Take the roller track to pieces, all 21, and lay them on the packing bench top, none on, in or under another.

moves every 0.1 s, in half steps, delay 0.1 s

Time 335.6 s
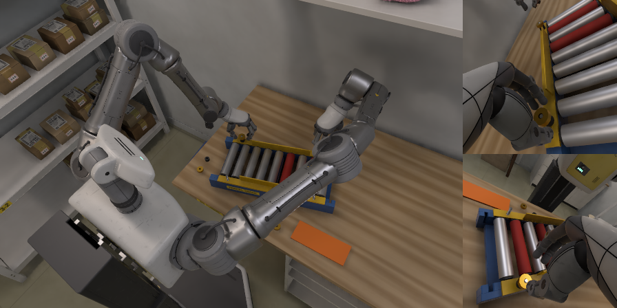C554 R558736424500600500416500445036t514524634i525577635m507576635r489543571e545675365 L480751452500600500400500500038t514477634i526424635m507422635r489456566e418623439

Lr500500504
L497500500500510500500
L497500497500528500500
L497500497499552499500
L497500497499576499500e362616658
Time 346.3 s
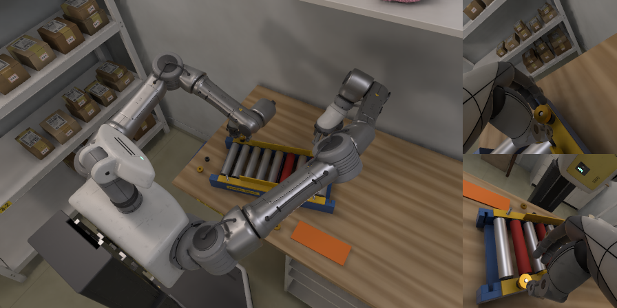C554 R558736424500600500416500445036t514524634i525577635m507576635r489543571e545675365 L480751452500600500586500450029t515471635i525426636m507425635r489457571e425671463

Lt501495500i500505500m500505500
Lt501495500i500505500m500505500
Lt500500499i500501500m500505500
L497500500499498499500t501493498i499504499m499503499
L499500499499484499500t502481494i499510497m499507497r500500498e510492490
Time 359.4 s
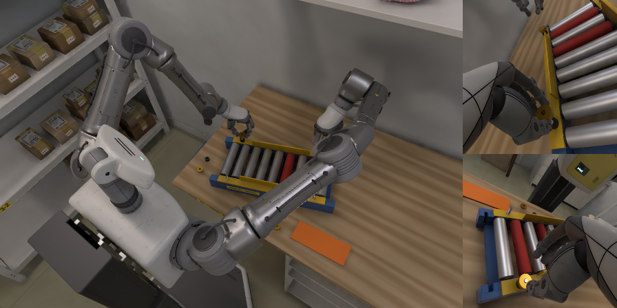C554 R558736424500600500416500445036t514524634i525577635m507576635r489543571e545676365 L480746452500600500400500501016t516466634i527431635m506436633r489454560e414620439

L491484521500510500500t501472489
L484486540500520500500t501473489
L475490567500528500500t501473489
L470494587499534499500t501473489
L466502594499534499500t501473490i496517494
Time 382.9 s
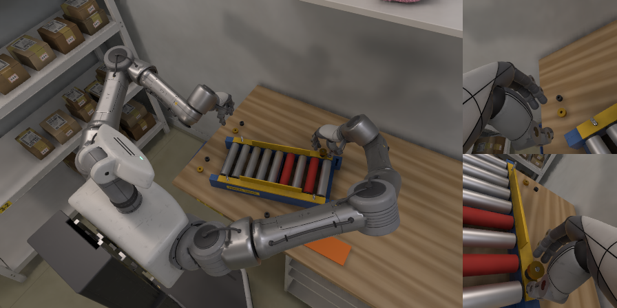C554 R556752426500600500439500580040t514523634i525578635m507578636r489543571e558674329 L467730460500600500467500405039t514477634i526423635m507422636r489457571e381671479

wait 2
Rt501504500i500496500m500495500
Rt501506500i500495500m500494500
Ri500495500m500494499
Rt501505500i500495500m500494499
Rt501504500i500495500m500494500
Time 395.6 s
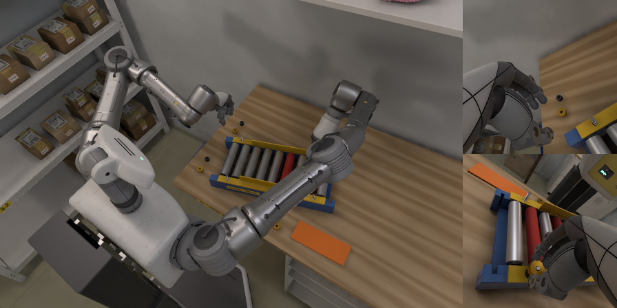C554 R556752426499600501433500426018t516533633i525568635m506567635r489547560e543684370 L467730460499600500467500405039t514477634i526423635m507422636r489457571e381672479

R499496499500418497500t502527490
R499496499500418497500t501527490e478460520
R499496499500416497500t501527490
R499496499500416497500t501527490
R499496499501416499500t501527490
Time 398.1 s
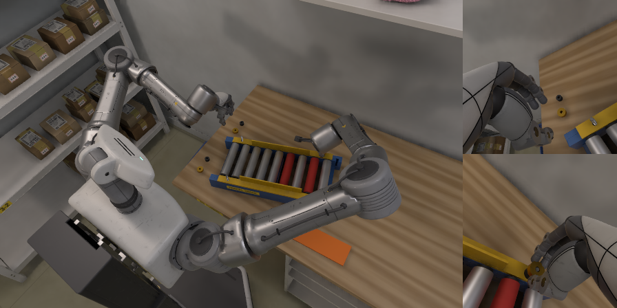C554 R556751426500600500544500590019t515532634i525567635m507566635r489547560e553654330 L467730460500600500467500405039t514477634i526423635m507422636r489457571e381672479

Rt501529489
Rt500515496i499493498m500493497
Rt500499500i500499500m501500500
Ri500501500
Rm500501500
Rt500500499i500501500
Ri500501500m500501500
Rt499496500i500505500m500505500
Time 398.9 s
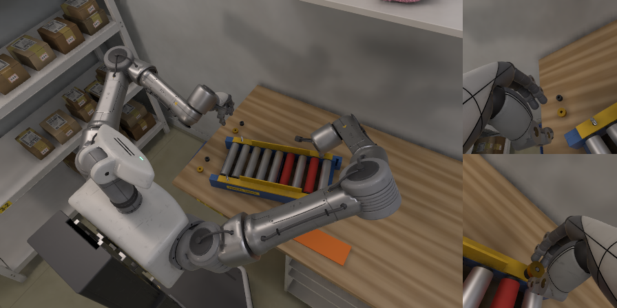C554 R556751426500600500544500590024t515529634i526569635m507568635r489547560e553655330 L467730460500600500467500405039t514477634i526423635m507422636r489457571e381672479

R497498500t499493501i499510500m500511500r500498505
Rt499495501i500508500m500509500
Rt500498500i500504500m500504500r500499506
Rr500499506
hold
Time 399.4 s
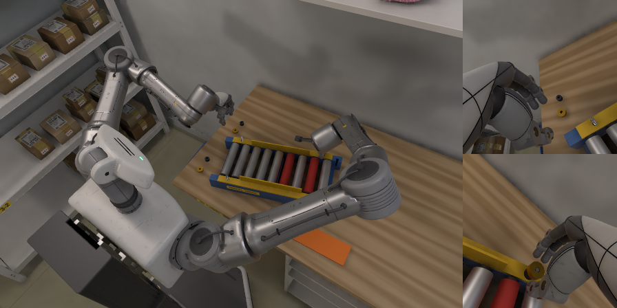C554 R556751427500600500544500590039t514523634i525578635m507578635r489545568e553655330 L467730460500600500467500405039t514477634i526423635m507422636r489457571e381672479

R497498497500510500500r500499503
R497498497500530500500r500499502
R496498499500552500500
R497498500500576500500e475482564
R497496500499590499500
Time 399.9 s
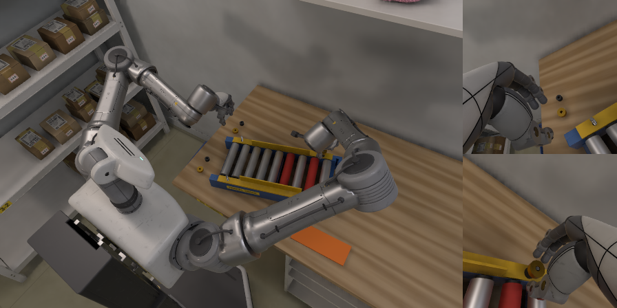C554 R556752426498600500573501568038t514524634i525578635m507578635r489543571e550651337 L467730460499600500467500405039t514477634i526423635m507422636r489457571e381672479

R497496500497594497500
R497498500498594496500
R497500500499594499500
R497500500499596499500e469520586
R497498500499596499500
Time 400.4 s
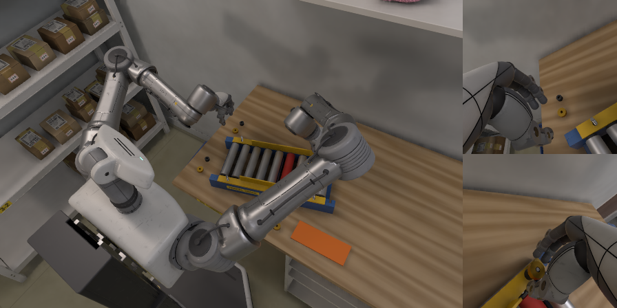C554 R556751426499600501600501498038t514524634i525578635m507578635r489543571e544652353 L467730460500600500467500405039t514477634i526423635m507422636r489457571e381672479

R497498500499594499500
R497500497497594500500
R498500496497594500500
R497500497499594501500
R499498499500594500500
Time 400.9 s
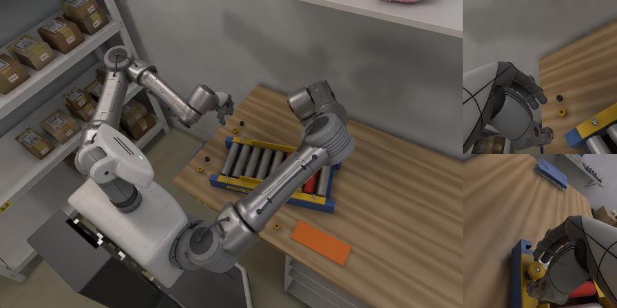C554 R556751426500600500557500418038t514523634i525578635m507578635r489543571e538663370 L467730460500600500467500405039t514477634i526423635m507422636r489457571e381671479

R499500499500594500500
R499500499500594500500
R500500497500594500500
R500500497501594501500
R497500497501594501500
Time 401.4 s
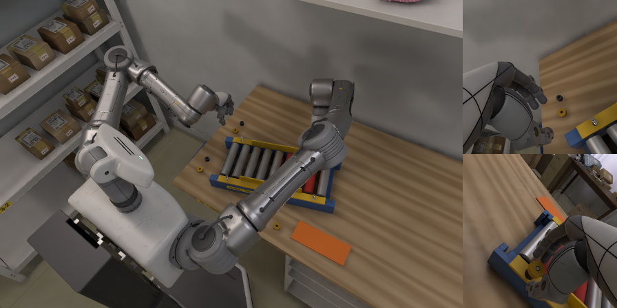C554 R556751427501600500474500403038t514523634i525578635m507578635r489543571e539677375 L467730460500600500467500405039t514477634i526423635m507422636r489457571e381671479

R498500496501594501500
R500500497501594501500e519534480
R500500497501594501500
R500498497501594501500
R498498496501594501500
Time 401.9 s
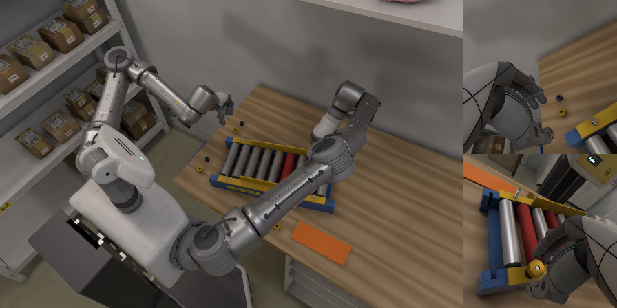C554 R556751427501600499414500449038t514523634i525578635m507578635r489543571e544683369 L467730460500600500467500405039t514477634i526423635m507422636r489457571e381672479

R500498494501594501500
R498496496503594500500
R497498497503594500500m499501500
R497496500504596501500
R499496499504596501500
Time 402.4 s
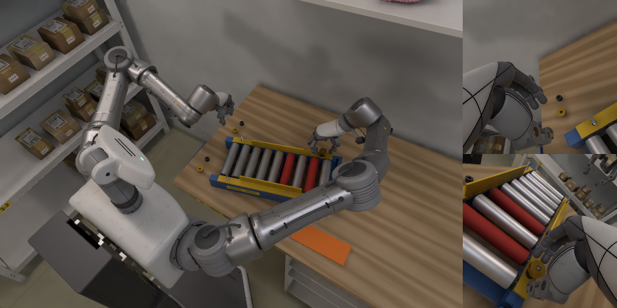C554 R556752426501600498405502531038t514523634i525578635m507577635r489543571e555681347 L467730460500600500467500405039t514477634i526423635m507422636r489457571e381672479

R497496497504584501500
R497496497504566501500
R499496499503542500500
R499498499503518500500
R497498500
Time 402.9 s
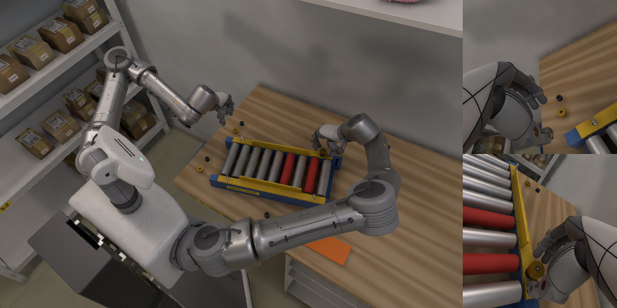C554 R556751426500600499439501579038t514523634i525578635m507577635r489543571e558675329 L467730460500600500467500405039t514477634i526423635m507422636r489457571e381672479

hold
hold
Rt500503500i500497500m500497500
Rt501504500i500495500m500495500
hold
Rt500503500i500495500m500495500
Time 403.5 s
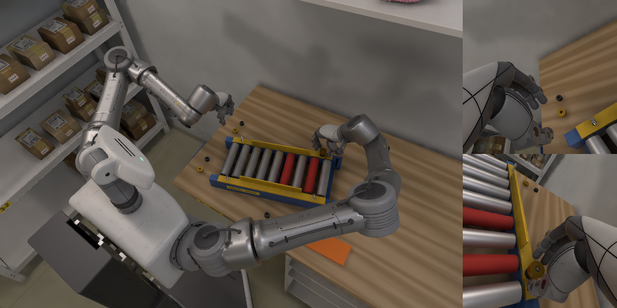C554 R556751426500600500439500579031t515527634i525574635m507574635r489543571e558675328 L467730460500600500467500405039t514477634i526423635m507422636r489457571e381672479

Rt500503500i500495500m500495500
Ri500495500m500495500
Rt500503500i500495500m500495500
Rt501503500i500499500m501500500
R499498499499492499500t500504499i500497499m500498499
R499498499499476499500t501515496i499492498m500492497r500500497
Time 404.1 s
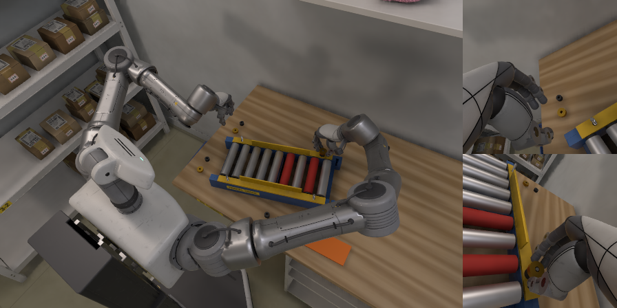C554 R556751426500600500439500579022t515530634i526568636m507568636r489543571e558675328 L467730460500600500467500405039t514477634i526423635m507422636r489457571e381672479

R499498499500454500500t502525491i498486495m499486494e496518545
R499498499500434500500t503528489i497484494m499485493r500500497
R497498500500422500500t503528490i497483494m499484493r500500497
R497498500500418500500t503528490r500500497
R497498500499416499500t503528489r500500497
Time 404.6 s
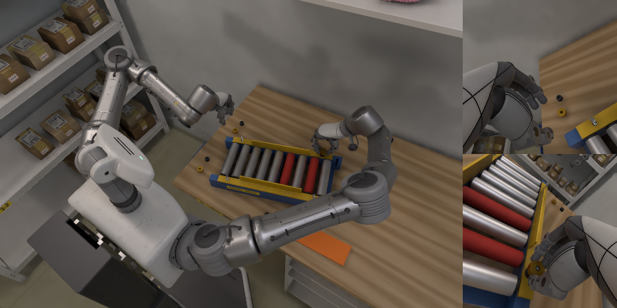C554 R556751426500600500410500544018t516533633i526567635m506567635r489543567e557679339 L467730460499600500467500405039t514477634i526423635m507422636r489457571e381671479

R497498500499416499500t503528489r500501497
R499498499499416499500t502528489r500501497
R497500497499416499500t502528489r500501497
R497500497498418496500t502528490
R496498499498418496500t502528490r500501498
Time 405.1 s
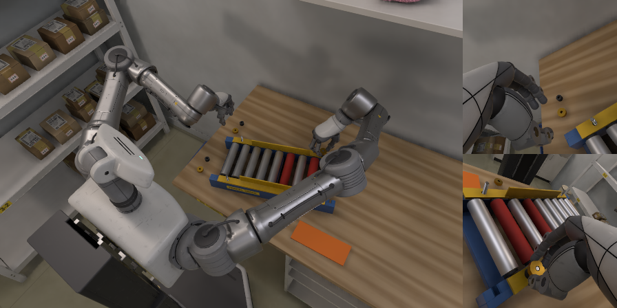C554 R556751426499600501407499463018t516533633i526567635m506566635r489545562e547685364 L467730460500600500467500405039t514477634i526423635m507422636r489457571e381671479

R499498499497416497500t502528489
R499498499499416499500t502528489r500502499
R499498499500416497500t502528489
R499498499500416497500t502528489e473466529
R499498499500416497500t502528489
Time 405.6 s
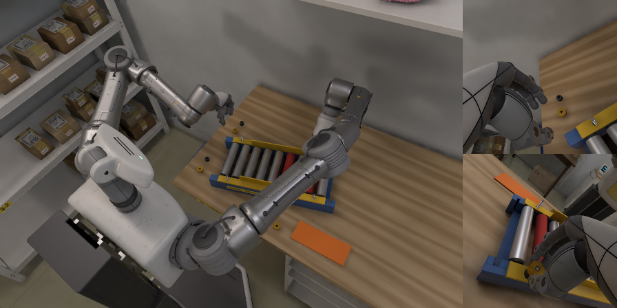C554 R556751426499600501458500409018t516532633i526567635m506566635r489547560e539679374 L467730460500600500467500405039t514477634i526423635m507422636r489457571e381671479

R500498497500416497500t502528489
R501498499500418497500t502528489
R501498499500418497500t502528489
R501498499500416497500t502528489
R501498499501416499500t502528489
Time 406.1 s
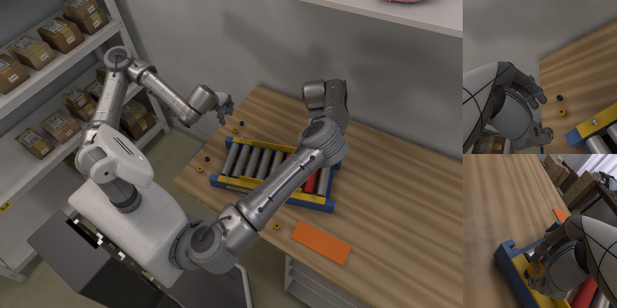C554 R556751426500600500525500403018t516532633i526567635m506566635r489547560e538669373 L467730460500600500467500405039t514477634i526423635m507422636r489457571e381671479

R500498500500418500500t502528489e501456479
R500498500500418500500t502528489
R500498500500418500500t502529489
R500498500501418499500t502529489
R499498499503418500500t502529489
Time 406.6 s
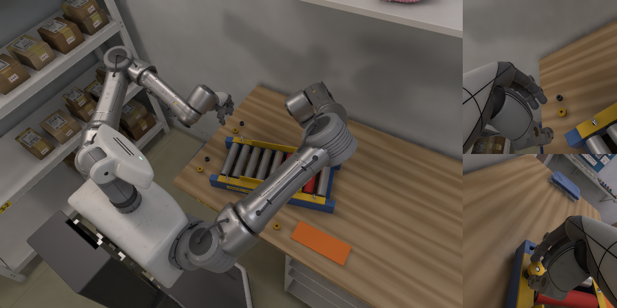C554 R556751426500600500585500447018t516532634i526567635m506566635r489547560e539657366 L467730460500600500467500405039t514477634i526423635m507422636r489457571e381671479

R499498499501418501500t502529489
R500498500500418500500t502529489
R499498499500418500500t502529489e521486443
R499498499501418501500t502529489m500486494
R499498499501418501500t502529489
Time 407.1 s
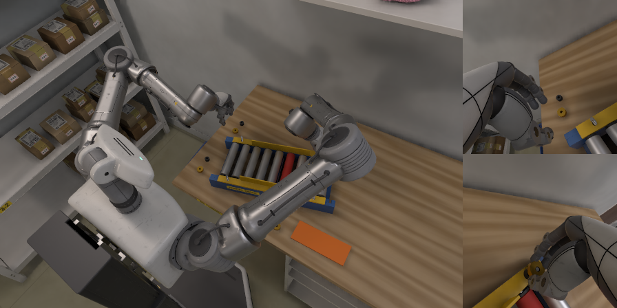C554 R556751426500600499598500521018t516532634i526566635m506566635r489547560e545651351 L467730460500600500467500405039t514477634i526423635m507422636r489457571e381672479

R499498499501420501500t502529489
R499498499501420501500t502529489
R499498499501428501500t502529489e520516450
R499498499501442501500t502529489
R499498499501464501500t502529489
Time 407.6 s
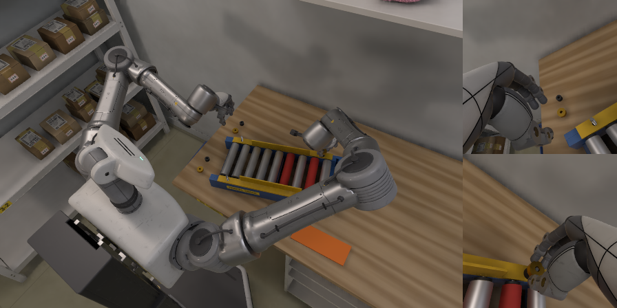C554 R556751426500600499559501581018t516532634i526566635m507566635r489547560e551652333 L467730460500600500467500405039t514477634i526423635m507422636r489457571e381672479

R499498499501484501500t502529489
Rt502529489
Rt502529489
Rt502529489
Rt500515496i498492498m500493497
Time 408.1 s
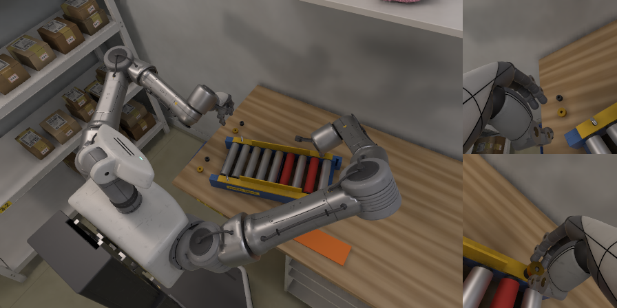C554 R556751426500600500545500590018t516532634i526566635m507566635r489547560e553654330 L467730460500600500467500405039t514477634i526423635m507422636r489457571e381672479

Rt500501500i500499500m500499500
Rt500499500i500501500m500501500
hold
Rt500500499i500501500m500501500
hold
Rt499496500i500505500m500505500
Rt499492500i499510499m500511499r500498505
Rm500509500
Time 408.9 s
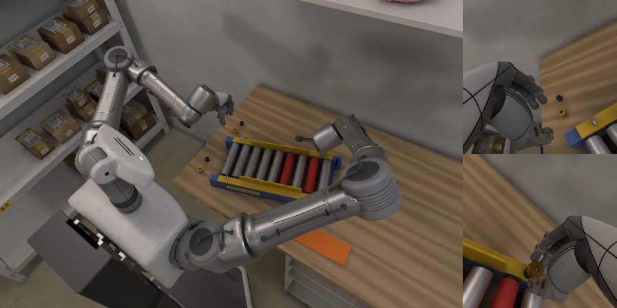C554 R557751426499600500545501589028t515527634i527572636m507571635r489547560e553654330 L467730460500600500467500405039t514477634i526423635m507422636r489457571e381671479

Rt500498500i499504500m500504500r500499506
Rr500499506
Rt500502501r500499505
R496498499500510500500r500499503
R496500499500528500500
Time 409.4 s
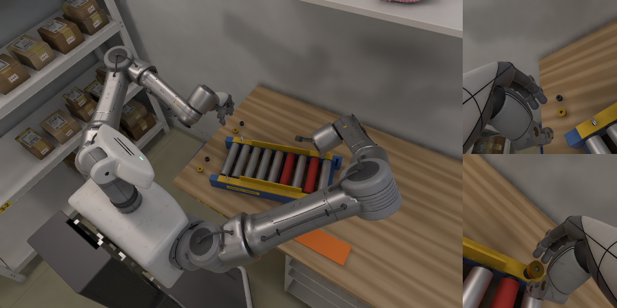C554 R556751426499600500547501588038t514524634i525578635m507578635r489544570e552654330 L467730460499600500467500405039t514477634i526423635m507422636r489457571e381671479

R496498502499552499500r500500501
R496498502499576499500
R496496502500590497500e471486580
R497498500500594497500
R499498501500594497500
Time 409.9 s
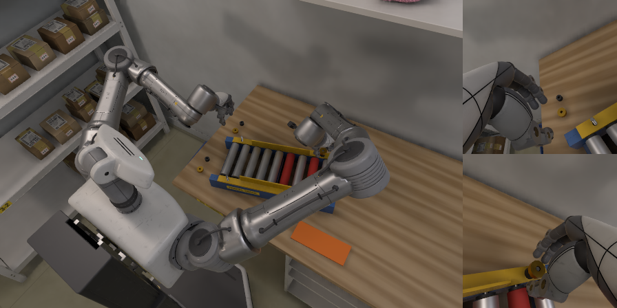C554 R556751426499600501592501540038t514524634i525578635m507578635r489544571e547650345 L467730460500600500467500405039t514477634i526423635m507422636r489457571e381671479

R497498500499594499500e466512589
R497498500496594499500
R497498500496594499500
R499498499499594499500
R497498497499594499500
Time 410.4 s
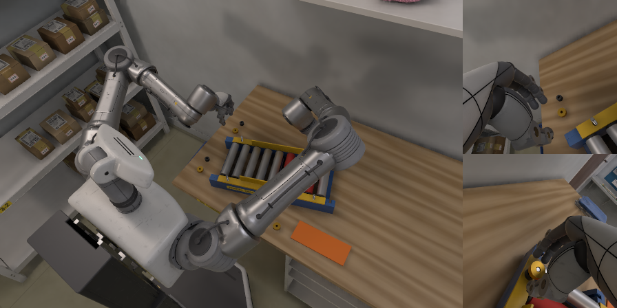C554 R556751427500600501590501457038t514524634i525578635m507578635r489544571e540655363 L467730460500600500467500405039t514477634i526423635m507422636r489457571e381671479

R497500497500594500500
R499500499499594501500
R499500499499596501500e486558544
R499500499500594500500
R499500499500594500500
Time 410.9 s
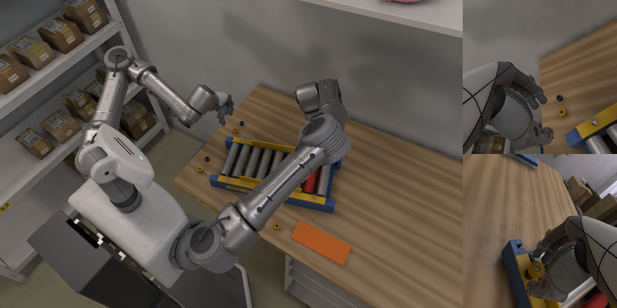C554 R556751427500600500533500406038t514524634i525578635m507578635r489544571e538665372 L467730460500600500467500405039t514477634i526423635m507422636r489457571e381671479

R500498497500594500500
R499500499500592500500
R498500496501592501500
R498500496501594501500
R500498494501594501500
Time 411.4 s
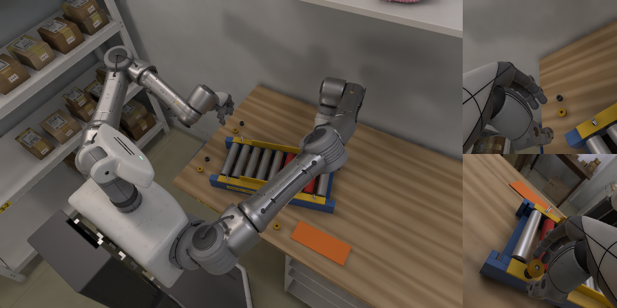C554 R556751427501600500443500418038t514524634i525578635m507578635r489544571e541681373 L467730460500600500467500405039t514477634i526423635m507422636r489457571e381671479

R498500496501594501500
R498500496501594501500
R498498496501594501500e540502434
R500496497503594500500
R499498499503596500500
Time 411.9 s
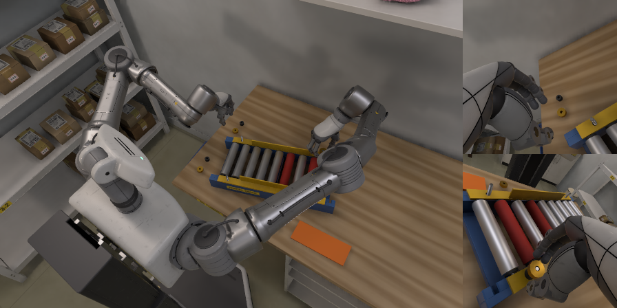C554 R556751426501600499401501489037t514524634i525578635m507577635r489544571e551682357 L467730460500600500467500405039t514477634i526423635m507422636r489457571e381672479

R497498497504594501500
R497498497504594501500
R497496497504594501500
R497496497504584501500e515472426
R499496499503566500500
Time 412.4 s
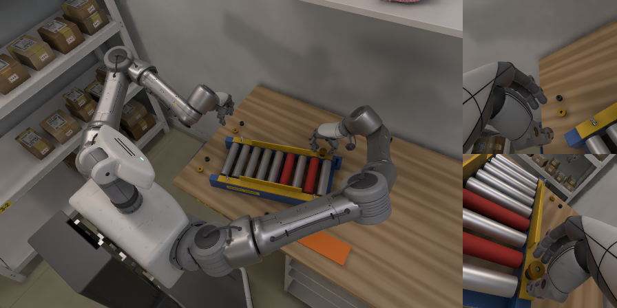C554 R556751426500600498425501566037t514524634i525578635m507577635r489544571e558676333 L467730460500600500467500405039t514477634i526423635m507422636r489457571e381672479

R497496500503542500500
R497498500503520500500
hold
R499498499
hold
